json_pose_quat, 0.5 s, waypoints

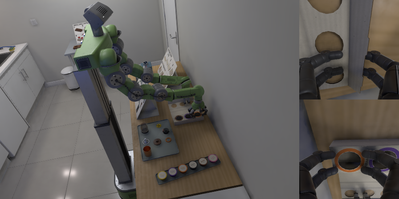R 595 -44 38, 0 9 -100, -100 -1 0, 47, tips 18 -32 131, 18 31 130, -18 31 130, -18 -31 130. L 552 191 7, 0 24 -97, -1 97 24, 27, tips 19 23 131, 18 -19 130, -18 -19 130, -18 24 132. Base. Camera 256 -1237 1203, -1 79 -61, 98 -11 -15
{"right": {"position": [0.595, -0.044, 0.038], "rotation": [0.032, -0.711, 0.702, 0.031], "gripper": 0.047, "thumb": [0.018, -0.032, 0.131], "index": [0.018, 0.031, 0.130], "middle": [-0.018, 0.031, 0.130], "ring": [-0.018, -0.031, 0.130]}, "left": {"position": [0.552, 0.191, 0.007], "rotation": [0.003, -0.004, 0.993, 0.120], "gripper": 0.027, "thumb": [0.019, 0.023, 0.131], "index": [0.018, -0.019, 0.130], "middle": [-0.018, -0.019, 0.130], "ring": [-0.018, 0.024, 0.132]}, "base": [0.000, 0.000, 0.000]}

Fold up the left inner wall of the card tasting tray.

{"right": {"position": [0.590, -0.044, 0.023], "rotation": [0.038, -0.711, 0.702, 0.038], "gripper": 0.061, "thumb": [0.018, -0.034, 0.133], "index": [0.018, 0.043, 0.138], "middle": [-0.018, 0.032, 0.131]}, "left": {"position": [0.553, 0.167, 0.009], "rotation": [0.000, -0.004, 0.989, 0.145], "thumb": [0.018, 0.018, 0.129], "index": [0.018, -0.025, 0.133], "middle": [-0.018, -0.025, 0.133], "ring": [-0.018, 0.017, 0.129]}}
